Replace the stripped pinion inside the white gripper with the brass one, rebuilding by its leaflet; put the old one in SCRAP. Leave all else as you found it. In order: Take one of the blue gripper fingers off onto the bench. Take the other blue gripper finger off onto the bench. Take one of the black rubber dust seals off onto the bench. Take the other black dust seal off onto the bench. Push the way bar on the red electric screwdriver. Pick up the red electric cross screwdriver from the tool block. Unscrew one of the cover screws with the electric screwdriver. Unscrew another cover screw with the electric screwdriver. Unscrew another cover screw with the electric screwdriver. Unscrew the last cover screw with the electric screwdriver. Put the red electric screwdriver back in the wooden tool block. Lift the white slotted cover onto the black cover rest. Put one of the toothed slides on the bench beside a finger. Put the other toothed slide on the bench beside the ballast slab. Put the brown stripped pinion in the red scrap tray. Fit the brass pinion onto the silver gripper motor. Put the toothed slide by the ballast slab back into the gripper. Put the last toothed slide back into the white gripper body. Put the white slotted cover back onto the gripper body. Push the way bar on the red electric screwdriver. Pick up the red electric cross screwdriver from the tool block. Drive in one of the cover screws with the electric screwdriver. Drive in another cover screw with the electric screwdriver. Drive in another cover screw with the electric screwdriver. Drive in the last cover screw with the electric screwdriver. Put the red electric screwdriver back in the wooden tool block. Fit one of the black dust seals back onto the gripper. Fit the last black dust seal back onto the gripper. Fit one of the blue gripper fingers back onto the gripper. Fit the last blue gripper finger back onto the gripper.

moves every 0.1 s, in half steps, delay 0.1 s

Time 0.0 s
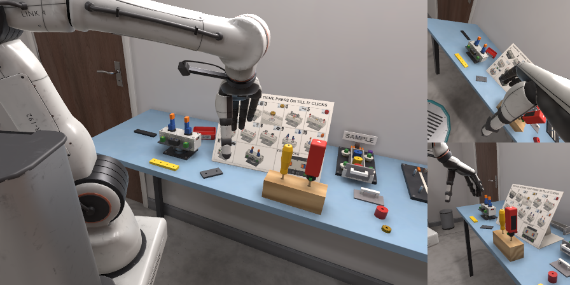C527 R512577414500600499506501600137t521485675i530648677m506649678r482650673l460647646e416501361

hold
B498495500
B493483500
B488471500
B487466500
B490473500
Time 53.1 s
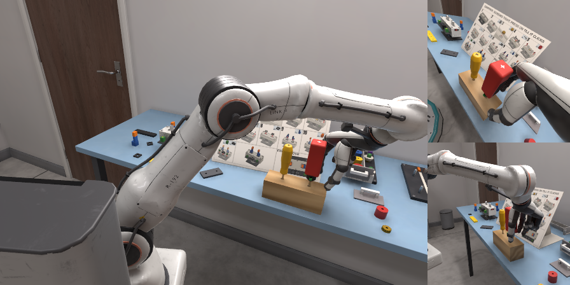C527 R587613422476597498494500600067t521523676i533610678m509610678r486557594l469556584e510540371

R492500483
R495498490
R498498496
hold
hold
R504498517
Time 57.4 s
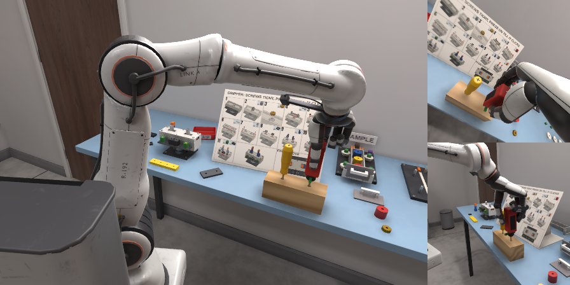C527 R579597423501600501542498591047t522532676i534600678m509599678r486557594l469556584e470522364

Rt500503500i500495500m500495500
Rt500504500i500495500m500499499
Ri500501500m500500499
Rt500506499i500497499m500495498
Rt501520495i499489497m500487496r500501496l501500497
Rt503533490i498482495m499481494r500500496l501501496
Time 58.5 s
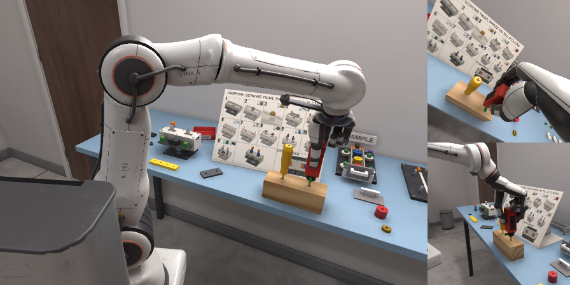C527 R579597423501600502542498591036t522537676i533594678m509594678r486557587l470557578e470522364

R498496499
R500480500499502502500r499501496l500501497
R500462500
R500442500499500502500r499501497l500501497
R498432499
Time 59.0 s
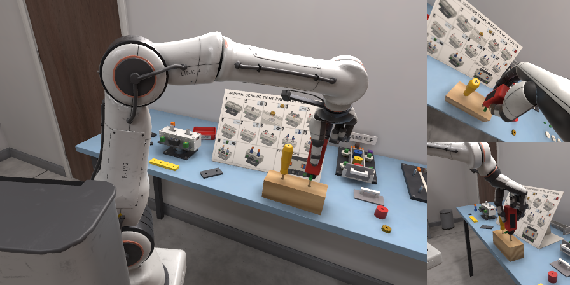C527 R579594423501600501543499590036t522537676i533594678m509594678r486559582l470559574e470522364

R497424501r500502498
R497424505
R488436523
R475452546
R462466571
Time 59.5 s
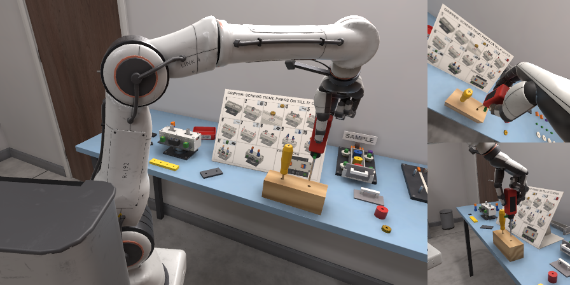C527 R579575425500600501542499591036t522537676i533593678m509594678r486560580l469559572e470522364

R451470585
R444474588
R441476585
R437482583
R432484580
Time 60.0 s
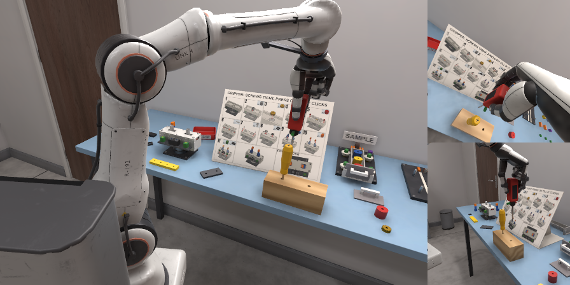C527 R566568447500600499543500591036t522537676i533593678m509594678r486560580l469559572e468522366

R428484575
R425486573
R423488569
R417490566
R415490559
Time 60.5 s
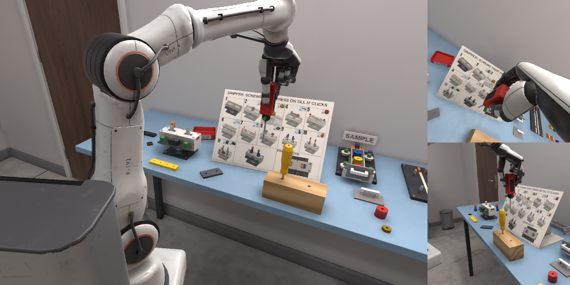C527 R547565469501600499543500590036t522537676i533593678m509594678r486560580l469559572e464522367

R410490556
R408492551
R404496546
R403498540501498503500
R402498535
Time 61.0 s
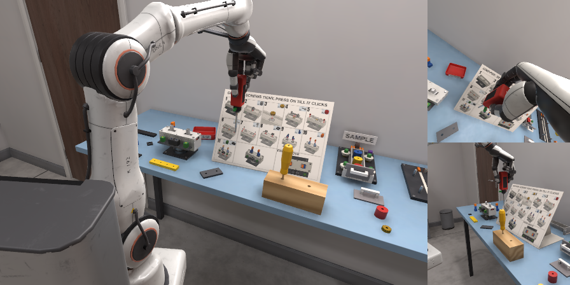C527 R522564484501600500543500590036t522537676i533593678m509594678r486560579l469559572e460521366

R400500531
R400504526
R401512522
R404518517
R424522511
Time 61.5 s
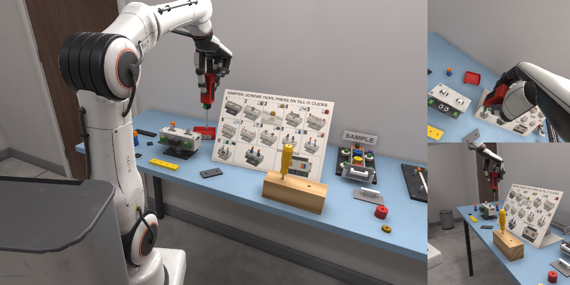C527 R495566493501600499542500591036t522537676i533593678m509594678r486560579l469559572e457521364

R452524505
R477518502
R496504500
hold
hold
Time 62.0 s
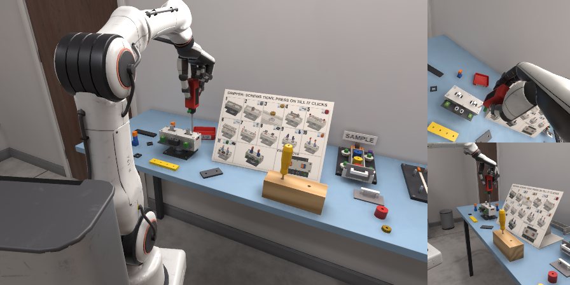C527 R483571495501600500542500591036t522537676i533593678m509594678r486560579l469559572e456521362

hold
hold
hold
R502496497
hold
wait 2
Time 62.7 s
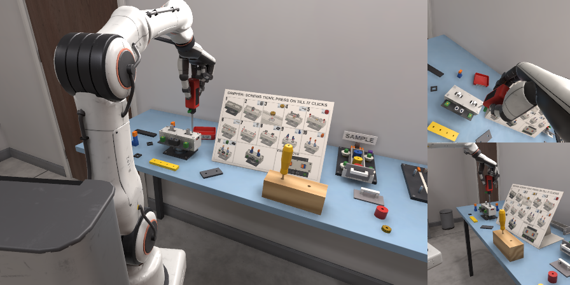C527 R484571495500600500542500591036t522537676i533593678m509594678r486560579l469559572e456521362

R521502523
R537508545
R530512536498502499500
R511506512
R499502497
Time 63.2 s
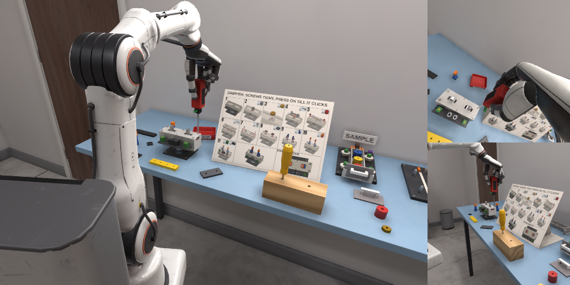C527 R489574502501600498543501590036t522537676i533593678m509593678r486560579l469559572e458522369

R500502496
R501504498
R501508498
R499514497
R499522497
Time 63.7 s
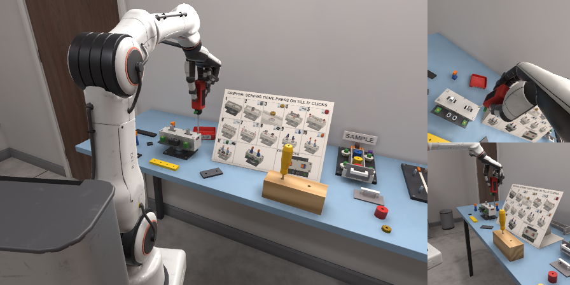C527 R489575501501600500543500590036t522537676i533593678m509593678r486560579l469559572e458522369

R500524500
R500524500
hold
hold
hold
